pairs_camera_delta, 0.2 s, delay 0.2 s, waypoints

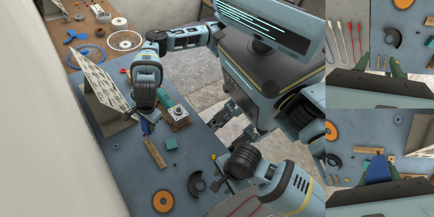R -62 68 789, -2 59 81, -76 -54 37, 42. L 212 261 677, -3 59 81, -40 -75 53, 56. Base. Camera 861, 3 -59 -81

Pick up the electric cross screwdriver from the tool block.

R: position x=+0 y=+1 z=+2 rotation rx=+0.0 ry=-0.3 rz=-0.4 grip=-10 | L: position x=+1 y=+0 z=+0 rotation rx=-0.2 ry=-0.3 rz=-0.5 | base forward=+0 left=+0 turn_left=+0.0
